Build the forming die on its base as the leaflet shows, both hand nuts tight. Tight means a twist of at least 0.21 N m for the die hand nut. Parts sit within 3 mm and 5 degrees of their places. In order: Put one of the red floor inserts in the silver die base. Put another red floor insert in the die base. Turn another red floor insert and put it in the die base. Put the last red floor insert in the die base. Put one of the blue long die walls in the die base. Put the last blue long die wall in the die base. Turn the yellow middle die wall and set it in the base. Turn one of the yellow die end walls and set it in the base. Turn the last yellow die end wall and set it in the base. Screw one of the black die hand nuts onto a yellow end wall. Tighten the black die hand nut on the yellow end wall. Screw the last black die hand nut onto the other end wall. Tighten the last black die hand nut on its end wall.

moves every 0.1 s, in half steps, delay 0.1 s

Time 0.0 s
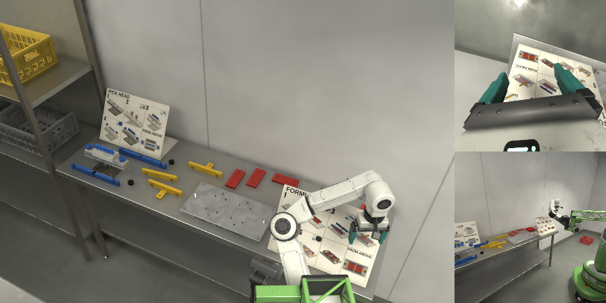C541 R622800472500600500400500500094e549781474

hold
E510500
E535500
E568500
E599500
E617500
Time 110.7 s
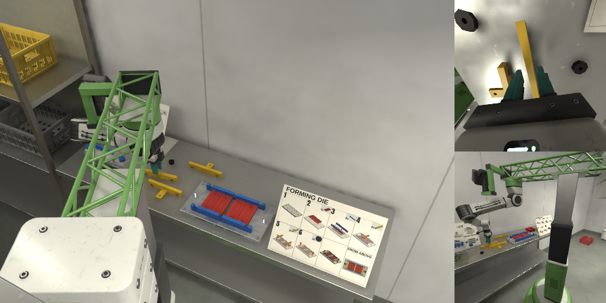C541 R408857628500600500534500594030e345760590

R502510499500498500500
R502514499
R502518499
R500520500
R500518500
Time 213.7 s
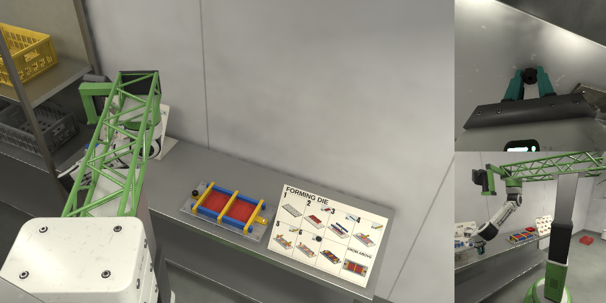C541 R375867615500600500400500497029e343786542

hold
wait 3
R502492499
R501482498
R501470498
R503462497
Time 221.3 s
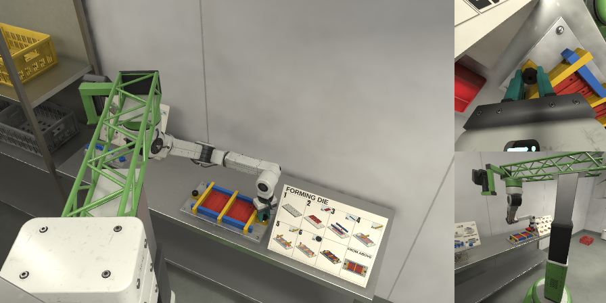C541 R539857546500600501409501459028e472798595

R500504500500540500500
R500506500500540500500
R500506500500540500500
R500504500500540500500e508484508
R501504502500540500500
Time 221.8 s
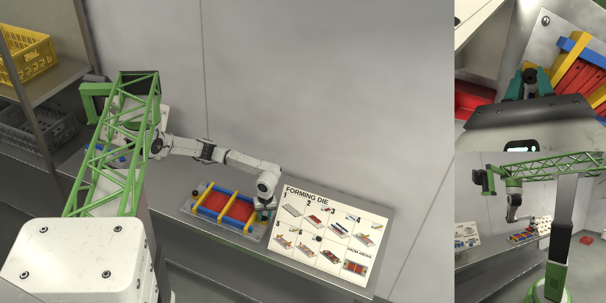C541 R539858546500600500400500494028e473796597

R501502502500540500500
R502504501500540500500
R502506499500540500500
R502508499500540500500e508486506
R500508500500542500500e510484506
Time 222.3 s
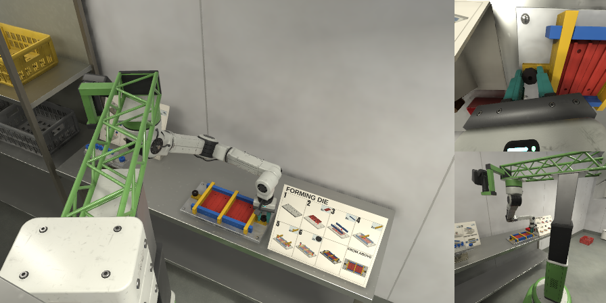C541 R539858546500600500405500530028e475792598

R500508500500546500500e508486506
R500508500500554500500e508486506
R500508500500576500500e512480507
R500508500500596500500e515474509
R500508500500606500500e517472508
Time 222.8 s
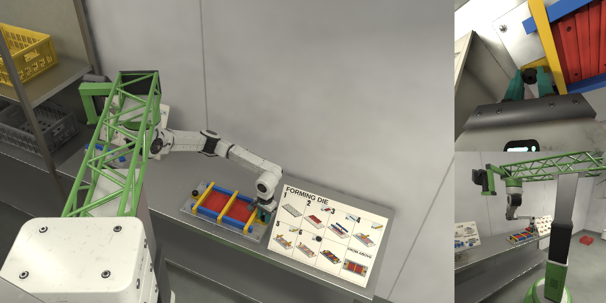C541 R539858546501600500431501572028e477787601

R500508500500610500500e516472506
R500508500500610500500e516472504
R500508500500610500500e516472504
R500508500500610500500e516474504
R500508500500610500500e515476502
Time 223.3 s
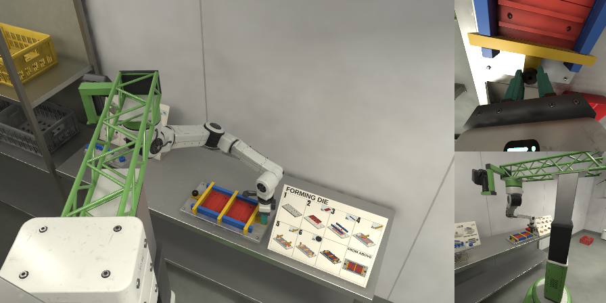C541 R539859546500600499521501598028e482779603

R501508502500610500500e513478501
R501508502500610500500e514478498
R501508502500610500500e512480499
R501508502500610500500e512480499
R501508502500610500500e512484497
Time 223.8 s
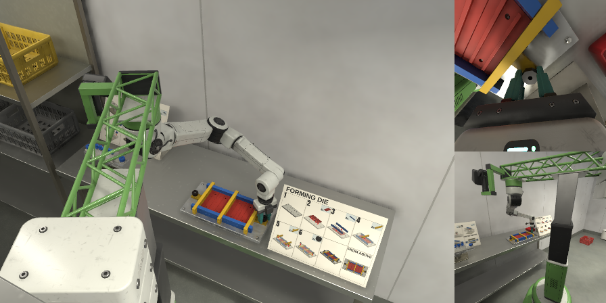C541 R539859546499600499594501535028e486772603

R501508502500610500500e512482497
R501508502500610500500e512482497
R501508502500610500500e510484497
R501508502500608500500e508486498
R502508501500606500500e509488496
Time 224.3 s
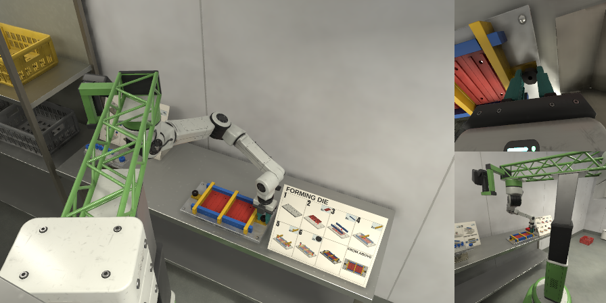C541 R539859546499600500580501440028e489766603

R502506501500588500500e507490496
R502506501500564500500
R502506501500534500500
R502506499500512500500
hold
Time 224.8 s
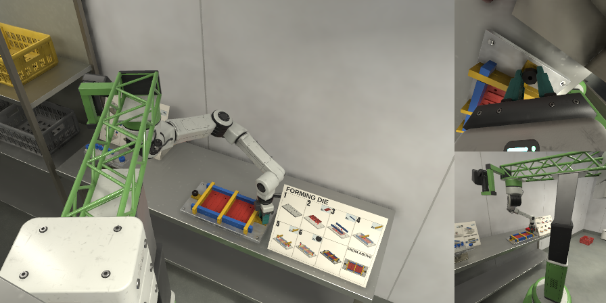C541 R539859546499600500525501403028e490763602

hold
hold
R502506501500500500514
R502504501500500500511
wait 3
R499502498
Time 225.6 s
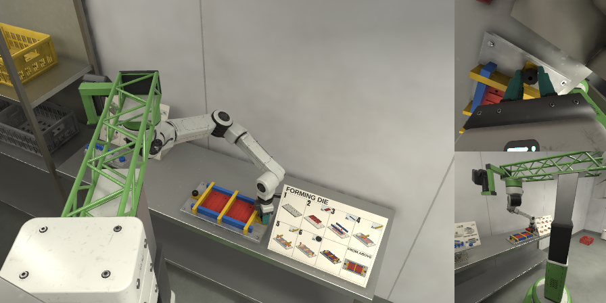C541 R539859547499600500523501403035e490764602

hold
hold
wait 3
R500500500500478500500
R500500500500452500500
R500500500500426500500e496508501
